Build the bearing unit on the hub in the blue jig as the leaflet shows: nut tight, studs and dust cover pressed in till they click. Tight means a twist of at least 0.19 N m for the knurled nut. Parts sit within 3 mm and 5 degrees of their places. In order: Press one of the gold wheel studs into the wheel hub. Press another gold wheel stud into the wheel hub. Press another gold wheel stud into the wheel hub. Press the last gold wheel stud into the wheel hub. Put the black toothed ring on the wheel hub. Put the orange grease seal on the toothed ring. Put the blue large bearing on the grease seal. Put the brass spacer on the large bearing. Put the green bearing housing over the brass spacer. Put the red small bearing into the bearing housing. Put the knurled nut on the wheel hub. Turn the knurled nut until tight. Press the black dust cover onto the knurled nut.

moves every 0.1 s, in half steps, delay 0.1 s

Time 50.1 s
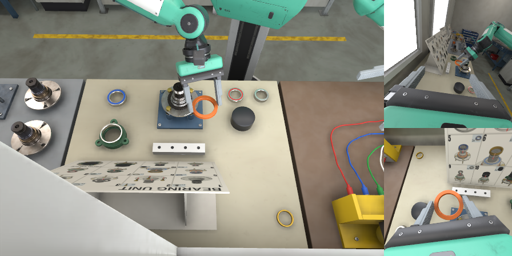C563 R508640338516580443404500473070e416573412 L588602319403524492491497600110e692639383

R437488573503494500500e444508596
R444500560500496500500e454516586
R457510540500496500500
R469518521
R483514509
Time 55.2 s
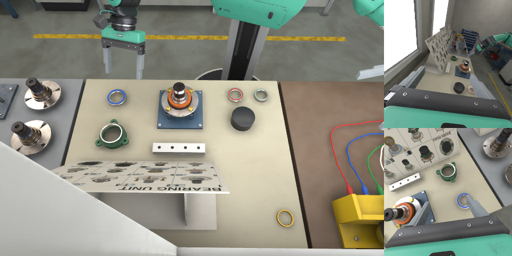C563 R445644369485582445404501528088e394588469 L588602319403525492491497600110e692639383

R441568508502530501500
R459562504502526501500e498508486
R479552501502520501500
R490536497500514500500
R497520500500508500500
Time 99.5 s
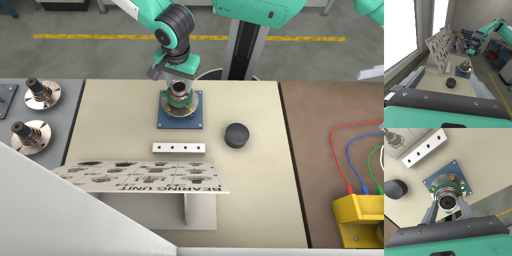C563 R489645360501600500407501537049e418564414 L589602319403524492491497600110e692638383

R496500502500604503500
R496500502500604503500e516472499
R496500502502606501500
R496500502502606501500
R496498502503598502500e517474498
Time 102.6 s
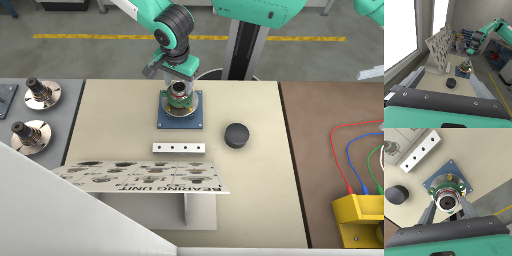C563 R489646360501600500407501538059e417566414 L588602319403525492491497600110e692638383

R499500502497386500500
R500498503497388500500
R499500504498386499500
R498498503500384500500e495520496
R499498502498386499500
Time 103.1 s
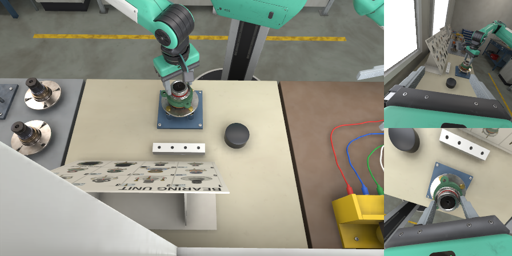C563 R489646360501600500420501440059e415571414 L588602319403525492491497600110e692638383

R500498503498388499500e498516496
R500500503498386499500
R499500502497386500500
R498500503497386500500e497516498
R498498503498386499500
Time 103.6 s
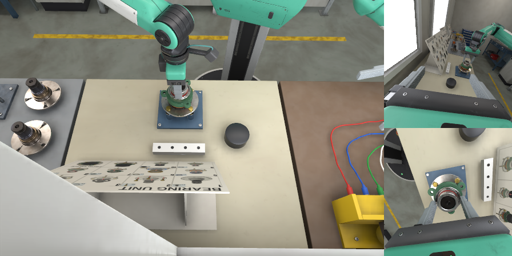C563 R489646359501600500510500400059e414576414 L588602319403525492491497600110e692638383

R500498503500386500500
R499500502500388500500e499514494
R499500502498386499500
R498498503498384499500
R499498504497386500500e500514497
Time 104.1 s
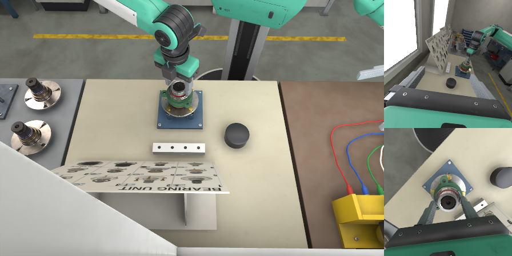C563 R489646359501600500590499456059e413580413 L588602319403525492491497600110e692638383

R500498503497386500500
R500500503499386502500
R499500502500394500500e502512494
R499498502500432500500
hold
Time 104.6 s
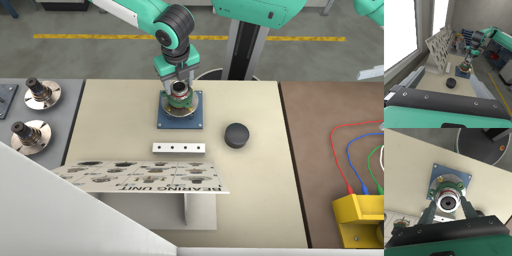C563 R489646359500600500589500545059e412583413 L588602319403525492491497600110e692638383

R499498504500496500500
hold
hold
R499500502498510499479
R499500502500526500500
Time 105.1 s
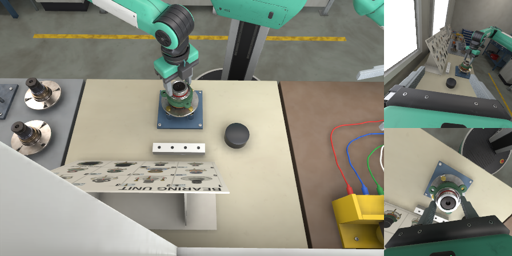C563 R489645360501600500578499563059e412583413 L588602319403525492491497600110e692638383

R498498503500560500500
R499498502500590500500e503488500
R499498502500606500500
R498498503502612501500
R498498503502612501500e507484498
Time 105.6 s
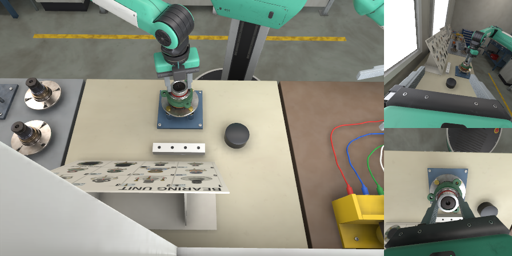C563 R489646359501600500600499509049e412582413 L588602319403525492491497600110e692638383

R496498502502610501500
R496498502502610501500
R496498502502610501500e507484498
R496498502502612501500
R496498502502612501500
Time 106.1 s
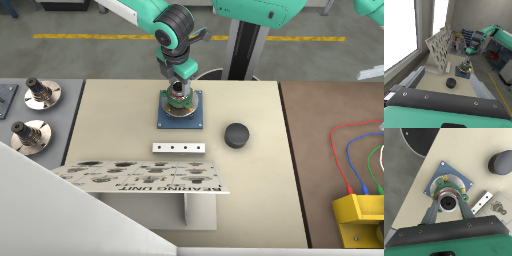C563 R489646359501600500562499421049e413578413 L588602319403525492491497600110e692638383

R496498502502610501500e507484498
R496498502503612500500
R496498502504612501500e510478497
R496498502504612501500
R498498503503612500500
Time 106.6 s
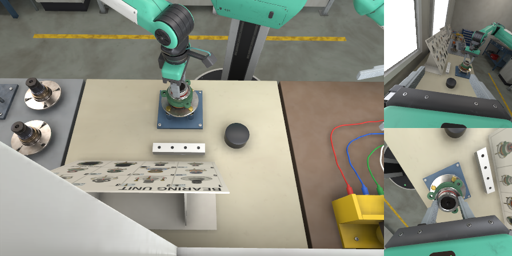C563 R489646359501600499467499406049e414574414 L588602319403525492491497600110e692638383

R498498503503612500500e504484501
R498498503503610500500
R498498503503610500500e508480499
R498498503503610500500
R498498503501610498500
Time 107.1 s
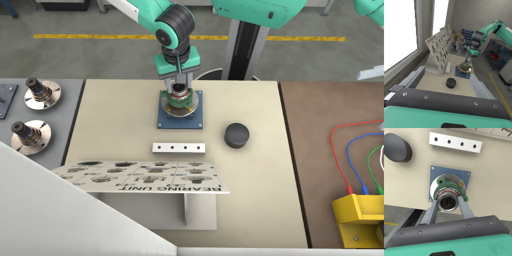C563 R489646359500600499405500468049e416569414 L588602319403525492491497600110e692638383

R498498503501610498500e509480502
R498498503501612498500
R498498503501612498500
R498498503501612498500e512476501
R498498503501610498500
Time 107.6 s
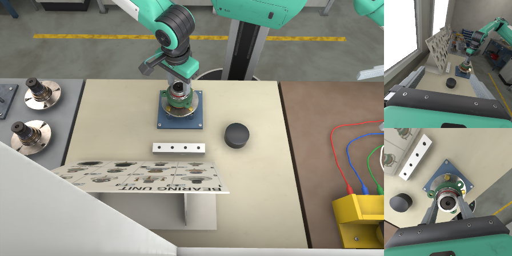C563 R489646359500600500428500569049e418564414 L588602319403525492491497600110e692638383

R498498503500610500500
R498498503502612501500e514476498
R498498503503604500500
R498498503503566500500
hold
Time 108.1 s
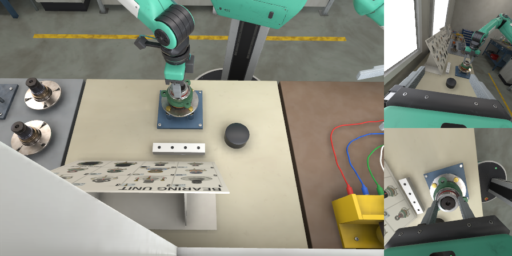C563 R489646359501600499518501598049e421557415 L588602319403525492491497600110e692638383

hold
hold
R498498503502494501515e505496496
R498498503502484501510
R499498502501458498500
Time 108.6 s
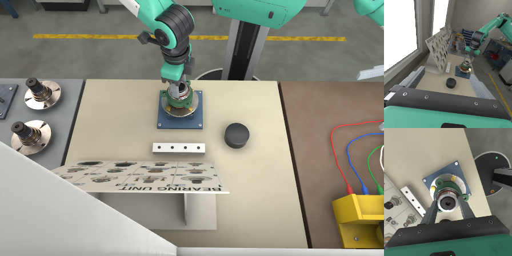C563 R489646359500600499528501596061e422556415 L588602319403525492491497600110e692638383

R499500502501430498500
R498500503500408500500
R499498504497394500500e491522496
R500498503497388500500
R500498503498386499500
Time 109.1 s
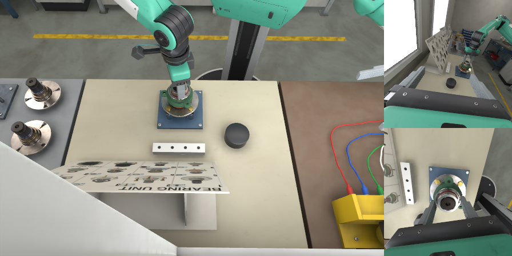C563 R489646359501600500474500596059e419561415 L588602319403525492491497600110e692638383

R498500503498384499500
R499500502498384499500e492524497
R499500502497386500500
R500498503497386500500
R499498504498388499500e492522497
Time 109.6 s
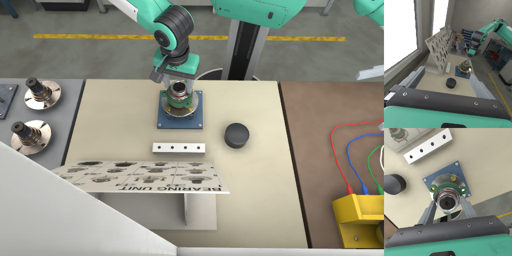C563 R489646359501600500401501517059e417567414 L588602319403525492491497600110e692639383

R498498503500386500500
R499500502498388499500
R499500502498386499500e495520496
R499498502498384499500
R499498504497384500500
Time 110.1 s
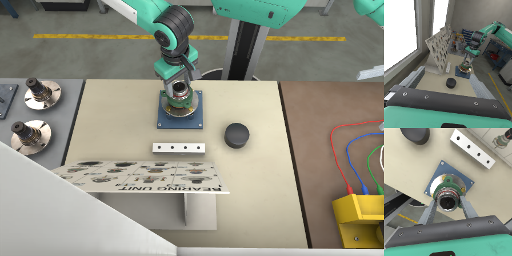C563 R489646359501600500426501432059e414573414 L588602319403525492491497600110e692638383

R499500504497386500500e497518498
R498500503498388499500
R499498502500388500500
R499498502500386500500e498514496
R500498503498386499500
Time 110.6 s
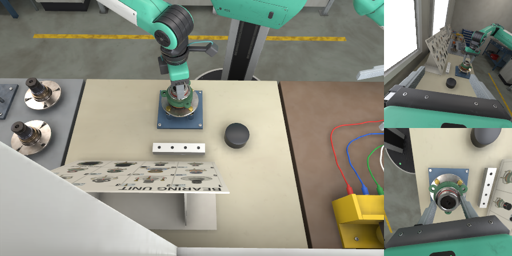C563 R489646359501600500530500405059e413577414 L588602319403525492491497600110e692638383

R500498503498386499500
R498500503497386500500e501514496
R499500502497388500500
R499498502498386499500
R500498503500384500500e498514496
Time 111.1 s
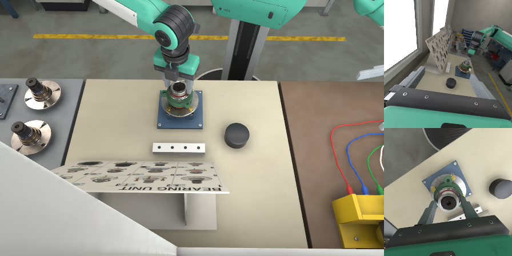C563 R489646359501600500597499476059e412581413 L588602319403525492491497600110e692638383

R498500503500384500500
R500498503497394500500
R498500503498432499500
R498498503500474500500
hold
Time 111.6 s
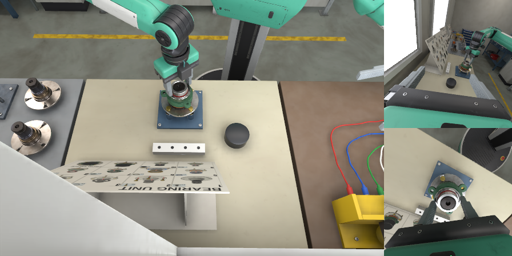C563 R489646359501600500578499562059e412584413 L588602319403525492491497600110e692638383

R500498503
R500498503500502500479
R500498503500510500500
R499498502500526500500e504492498
R499498502500558500500
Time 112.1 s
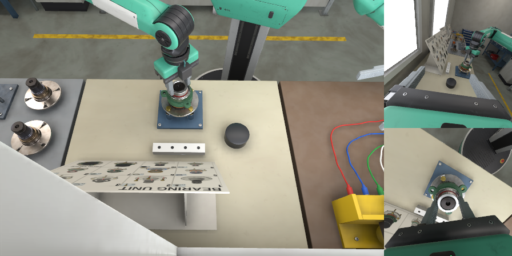C563 R489646360501600500579499561050e412584413 L588602319403525492491497600110e692638383

R499500502500590500500
R499500502500608500500e503488500
R499500502502612501500
R497500500502610501500
R497500500502612501500e502486501
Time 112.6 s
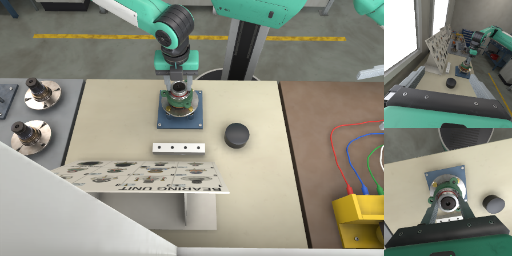C563 R489646360501600500599499490049e412581413 L588602319403525492491497600110e692638383

R496500502500610500500
R496500502502612501500e504482501
R496500502502612501500
R496498502502612501500
R496498502502612501500e506484499
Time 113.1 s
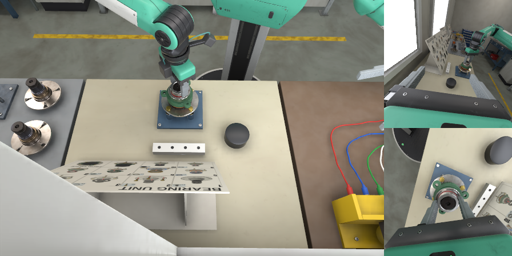C563 R489646359501600500545499411049e413578413 L589602319403525492491497600110e692638383

R496498502502612501500
R496498502503610502500
R496498502504612501500e510480497
R496498502503612500500
R498498503503612500500
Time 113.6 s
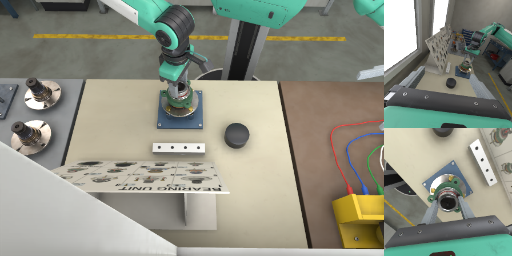C563 R489646359501600500449500414049e414574414 L588602319403525492491497600110e692638383

R498498503503612500500e506484499
R498498503503612500500
R498498503502610501500e508478499
R498498503503610500500
R498498503500610500500e509478502
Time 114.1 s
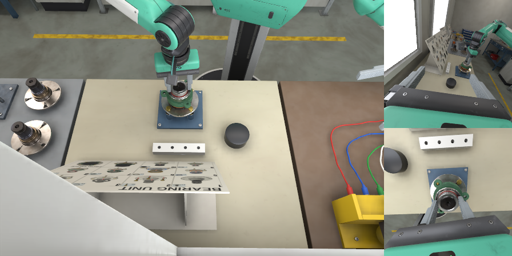C563 R489646359500600500400500497049e416569414 L588602319403525492491497600110e692638383

R498498503500610500500
R498498503502612501500e509476502
R498498503503612500500
R498498503502612501500
R498498503502610501500e517472498
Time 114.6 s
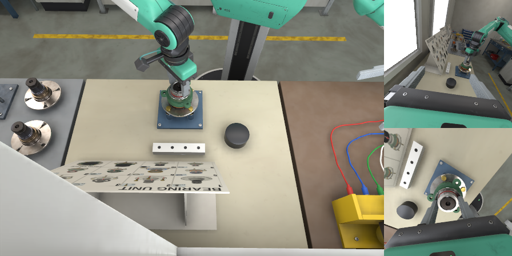C563 R489646359501600500444501583049e418563415 L588602319403525492491497600110e692638383

R498498503502610501500
R498498503503604500500
R498498503503566500500
R498498503503526500500
hold
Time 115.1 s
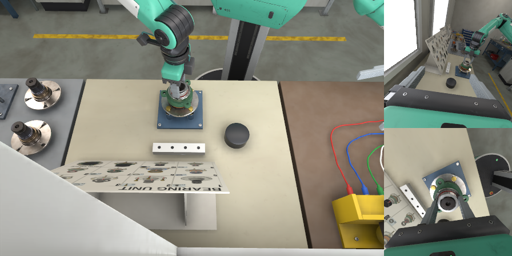C563 R489646359501600499524501597049e421557415 L588602319403525492491497600110e692638383

hold
R498498503502494501514
R498498503502482501510
R499498502500458500500
R499500502500432500500e494516495
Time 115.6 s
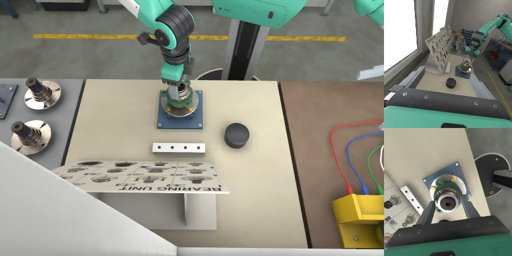C563 R489646359500600500524500597060e421557415 L588602319403525492491497600110e692638383

R500500503500406500500
R500498503500394500500
R498498503498388499500e488526499
R498500503498386499500
R499500504498386499500
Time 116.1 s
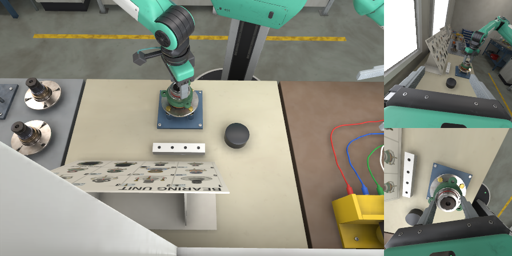C563 R489646359500600500455500589059e418563414 L588602319403525492491497600110e692638383

R500498503498386499500
R499498502498386499500e492522497
R499500502497386500500
R499498502497386500500
R499500504498386499500e494520498
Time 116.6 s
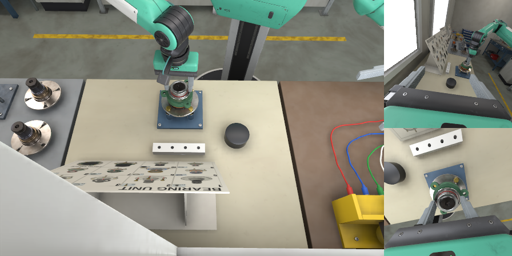C563 R489646359501600500400501497059e416569414 L588602319403525492491497600110e692638383

R498498503498386499500
R500498503498386499500
R500500503500386500500e496518495
R499500502499386502500
R499498502498388499500
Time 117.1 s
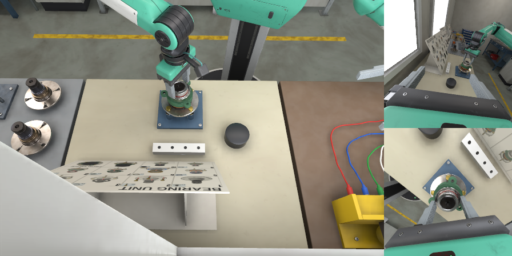C563 R489646359501600500451501413059e414574414 L588602319403525492491497600110e692638383

R498498503498386499500e496518499
R498498503498386499500
R500500503498384499500
R500500503498386499500e497514498
R499498502497386500500
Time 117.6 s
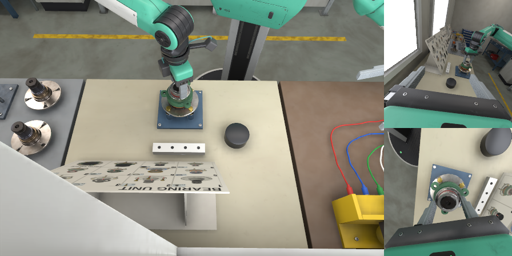C563 R489646359501600500550500413059e413579413 L588602319403525492491497600110e692638383

R498498503499388502500
R498500503500388500500e497518498
R499498502498386499500
R500500503498384499500e500512497
R500498503497386500500
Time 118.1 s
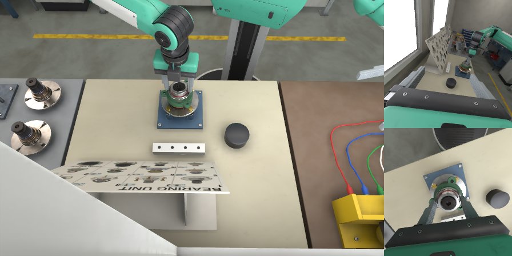C563 R489646359501600500600499497059e412582413 L588602319403525492491497600110e692638383

R500498503497394500500
R498500503500432500500
R498500503
hold
hold
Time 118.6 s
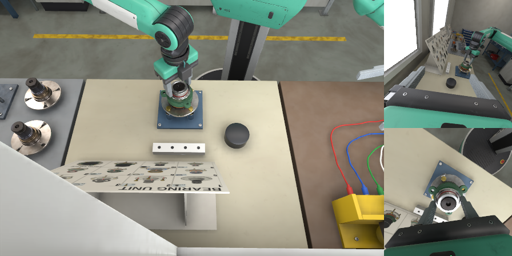C563 R489646359501600500577499564059e412585413 L588602319403525492491497600110e692638383

R500498503500510500479
R499498502500526500500e504490498
R499498502500558500500
R499498502500590500500
R499498502500608500500
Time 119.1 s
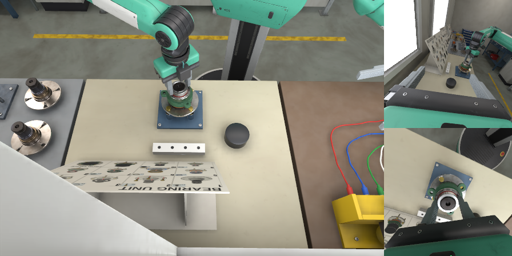C563 R489646360501600500585499553049e412583413 L588602319403525492491497600110e692638383

R499498502502610501500e503486500
R497498500502612501500
R497498500502612501500e503484500
R496498502502612501500
R496498502502612501500e506484499
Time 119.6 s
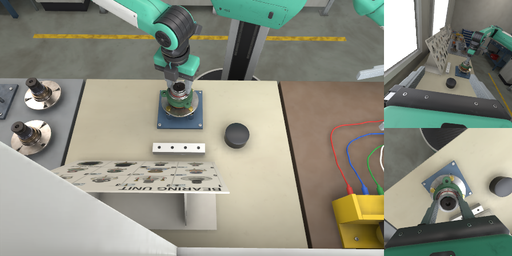C563 R489646360501600500588499452049e413580413 L588602319403525492491497600110e692638383

R496498502502610501500
R496498502502612501500
R496498502503610502500e508480496
R496498502504610501500
R496498502504612501500
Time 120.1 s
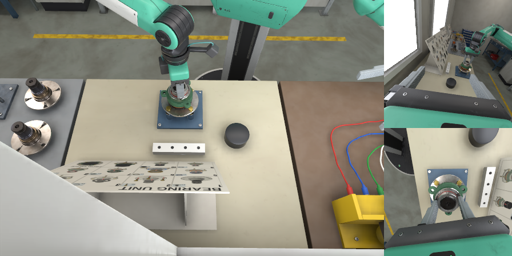C563 R489646359501600499507499400049e413577414 L588602319403525492491497600110e692638383

R498498503503610500500e506484499
R498498503503612500500
R498498503503612500500
R498498503503612500500e508480499
R498498503503612500500
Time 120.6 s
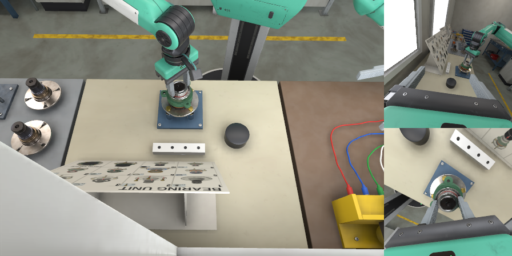C563 R489646359500600499420500440049e415572414 L588602319403525492491497600110e692638383

R498498503503612500500
R498498503501610498500e506484502
R498498503501610498500
R498498503501610498500e509478502
R498498503501612498500
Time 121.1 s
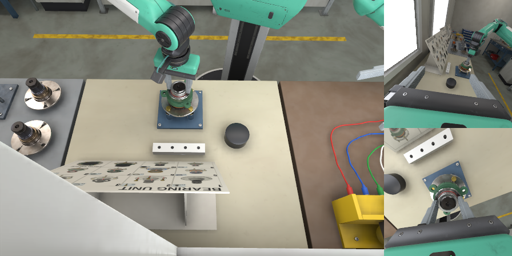C563 R489646359500600500403500526049e417567414 L588602319403525492491497600110e692638383

R498498503500612500500
R498498503500610500500
R498498503502612501500e513474500
R498498503503612500500
R498498503503604500500
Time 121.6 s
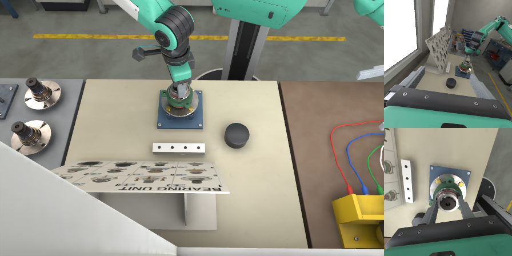C563 R489647359501600499479501598049e419561414 L588602319403525492491497600110e692638383

R498498503503566500500
R498498503503526500500
Re505496496
hold
hold
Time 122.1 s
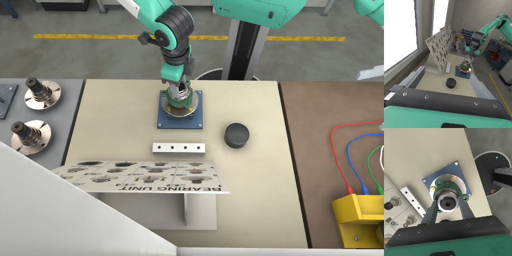C563 R489647359501600499529501596049e421558415 L588602319403525492491497600110e692638383

R498498503502492501514
R498498503502482501510
R499498502501458498500
R500498503501432498500
R500500503500408500500
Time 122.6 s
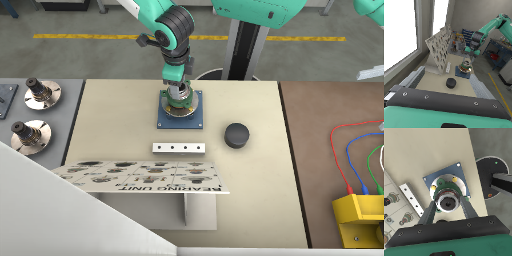C563 R489647359500600500521500598059e420558415 L588602319403525492491497600110e692638383

R500500503498394499500e491522496
R498500503498386499500
R498498503497386500500
R498498503497386500500
R500500503498388499500e492522497
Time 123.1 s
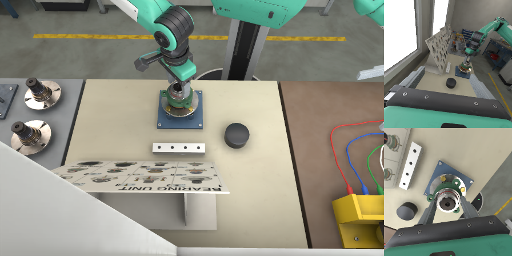C563 R489647359501600500429500570059e417565414 L588602319403525492491497600110e692638383

R500500503498386499500
R499498502498386499500
R498498503497386500500
R498500503497388500500e494520498
R500500503500388500500
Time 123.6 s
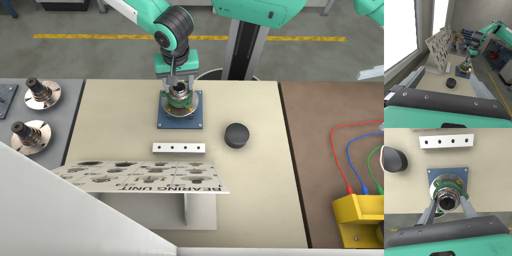C563 R489647359501600500403501476059e415571414 L588602319403525492491497600110e692638383

R500498503500386500500e498514496
R499498502498384499500
R498498503498386499500
R500500503498386499500e494518498
R499500502498388499500
